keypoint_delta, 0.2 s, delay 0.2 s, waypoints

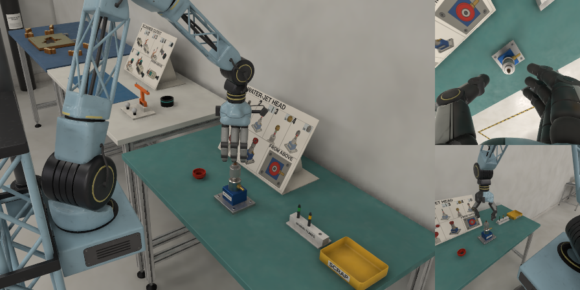R 58 717 1277, 0 100 0, -8 0 -100, 75, tips 0 -50 176, 30 48 178, 0 48 178, -30 48 178. Camera 1734, 0 48 88, 100 0 0

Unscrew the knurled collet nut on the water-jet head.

R501509497513500503492500497t500500500i500500500m500500500r500500500
